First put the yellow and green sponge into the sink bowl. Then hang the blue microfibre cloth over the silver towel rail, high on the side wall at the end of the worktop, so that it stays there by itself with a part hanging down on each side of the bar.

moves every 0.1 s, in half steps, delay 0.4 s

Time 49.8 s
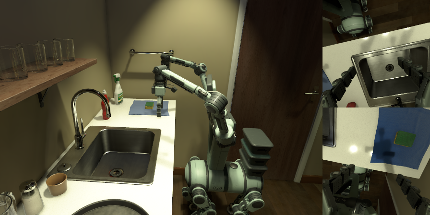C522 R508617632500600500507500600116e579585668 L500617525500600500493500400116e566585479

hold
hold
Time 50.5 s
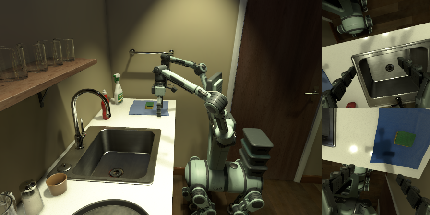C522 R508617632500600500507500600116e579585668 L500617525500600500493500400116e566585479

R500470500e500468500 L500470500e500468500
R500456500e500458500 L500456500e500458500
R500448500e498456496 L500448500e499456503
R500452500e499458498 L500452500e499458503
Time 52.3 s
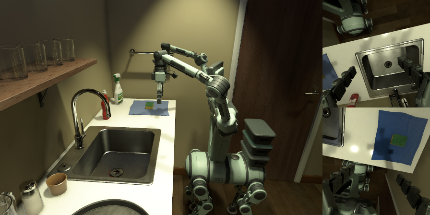C522 R508598632500600500507500600116e579565668 L500598525500600500493500400116e566565479

R412476552508502532500 L455540590507470512500e472494554
R413474549507504530500 L456540592508470511500e473494560
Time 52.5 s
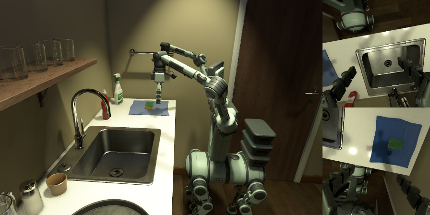C522 R503597635494600502506498600116e576568670 L497600529497600500499500400116e562567480

R415476548504504529500 L459542592510470510500e474496562
R429480538502504524500e480514504 L464542594511470508500
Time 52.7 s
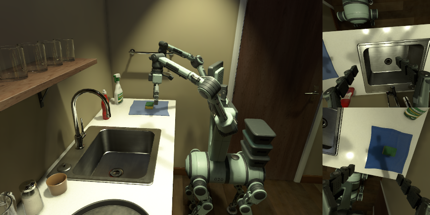C522 R494595640485599506505495600116e572571672 L492604538493600498511499401102e556568483

R451484526500504518500e480518509 L468540597514470506500
R474492514 L470540597518470504500
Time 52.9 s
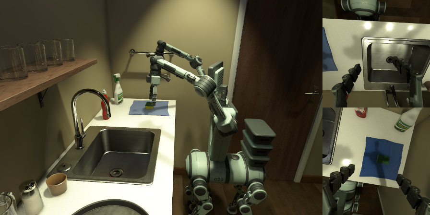C522 R484592646474596508506493600116e570572672 L487609548488599499522502402093e552567490

R491498505500500504500 L475540597521470500500
L479538597521470498500
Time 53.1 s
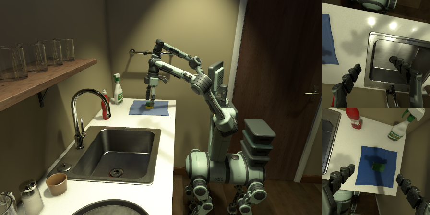C522 R475590651465593510509492599116e568572671 L482614558485599501533506406093e549567497

L483538600522470495500e477518558
L487536598524472494500
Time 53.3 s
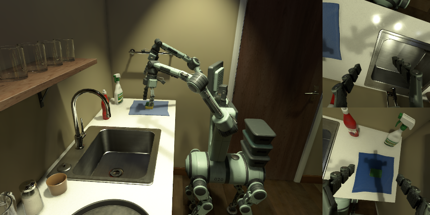C522 R469588654459591511510493599116e565574672 L479618569483598503543511411093e546567504

L489534594525474491500
L494530591526474489500
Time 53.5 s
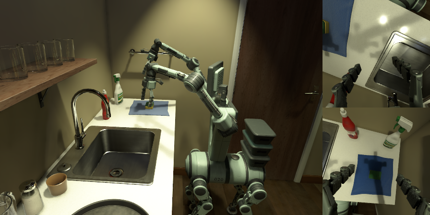C522 R468588655458590511511493599116e564575672 L476623580482598508554517417093e542569511

L495528589526474489500
L499526587526476486500e483526536
